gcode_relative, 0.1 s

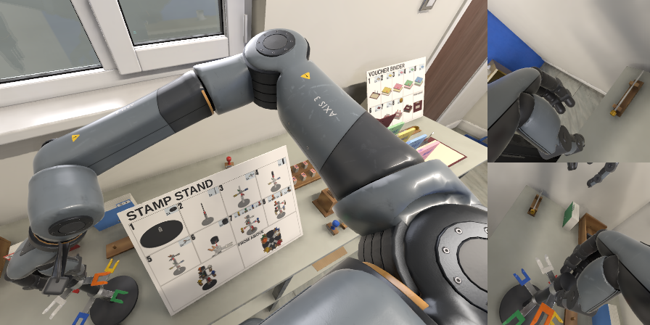R 382 193 204, 0 1 -100, 33 95 1, 21, tips 17 26 123, 25 65 125, 6 63 125, -13 41 63. L 378 445 262, 0 0 -100, 91 -42 0, 42, tips 16 -18 123, 26 -76 124, 6 -76 124, -13 -40 67. Base. Camera 121 -40 625, 61 -35 -72, -49 -87 0

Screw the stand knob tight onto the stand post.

T1 G91 G1 X-0.3 Y-0.7 Z-0.7 A-0.4 B0.3 C-4.4 S6.2
T1 M100 (thumb) -0.2 1.0 -1.0
T1 M100 (ring) 0.0 0.0 -1.6
T2 G91 G1 X0.0 Y0.0 Z0.0 A0.0 B0.0 C0.0 S41.6
